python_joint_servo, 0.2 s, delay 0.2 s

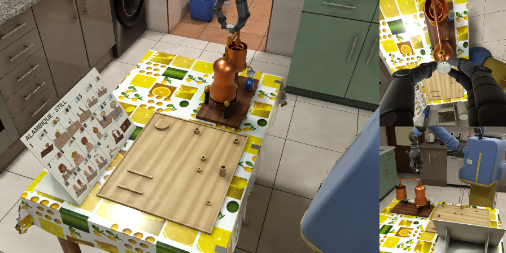R joints 142 28 -132 99 -71 42 -40, 765 -217 399, -1 1 -100, -98 -19 1, 22, tips 0 -23 176, 15 21 178, -15 23 178. Torso joints 581. Base. Camera -27 792 1046, 52 -53 -67, -71 -71 0
arm.servo_j([2.472, 0.493, -2.309, 1.723, -1.233, 0.731, -0.702])
arm.gripper.move(0.022)
arm.move_thumb(0.000, -0.023, 0.176)
arm.move_index(0.015, 0.021, 0.178)
arm.move_middle(-0.015, 0.023, 0.178)
torso.move(0.581)
base.move(0.000, 0.000, 0.000)

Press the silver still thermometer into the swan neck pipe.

arm.servo_j([2.460, 0.503, -2.332, 1.714, -1.221, 0.709, -0.783])
arm.gripper.move(0.007)
arm.move_thumb(0.000, -0.003, 0.168)
arm.move_index(0.015, 0.007, 0.173)
arm.move_middle(-0.015, 0.006, 0.172)
